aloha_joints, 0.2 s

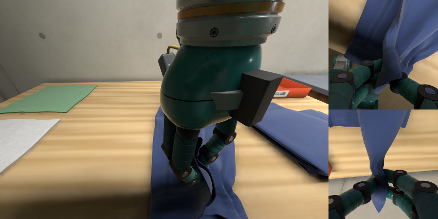R joints 87 61 -70 87 -110 75 154, 627 -273 229, 48 -10 -87, 29 96 4, 0, tips 0 -13 144, 12 2 146, -12 2 146. L joints 109 17 -92 107 93 -66 -153, 274 -108 114, 1 -5 -100, 11 -99 5, 0, tips 0 7 146, 12 -2 147, -12 -5 147. Torso joints 486. Base. Head -20 32. Camera 192 -31 265, 80 -29 -53, -34 -94 0
[1.899, 0.296, -1.608, 1.870, 1.629, -1.146, -2.669, 0.00, 0.000, 0.007, 0.146, 0.012, -0.002, 0.147, -0.012, -0.005, 0.147, 1.523, 1.073, -1.221, 1.515, -1.921, 1.315, 2.694, 0.00, 0.000, -0.013, 0.144, 0.012, 0.002, 0.146, -0.012, 0.002, 0.146, 0.486, 0.000, 0.000, 0.000, -0.349, 0.559]

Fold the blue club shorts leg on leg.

[1.902, 0.319, -1.605, 1.888, 1.634, -1.150, -2.647, 0.00, 0.000, -0.025, 0.124, 0.012, 0.023, 0.131, -0.012, 0.020, 0.132, 1.558, 1.018, -1.209, 1.480, -1.926, 1.327, 2.694, 0.00, 0.000, 0.015, 0.127, 0.012, -0.020, 0.133, -0.012, -0.021, 0.132, 0.486, 0.000, 0.000, 0.000, -0.349, 0.559]
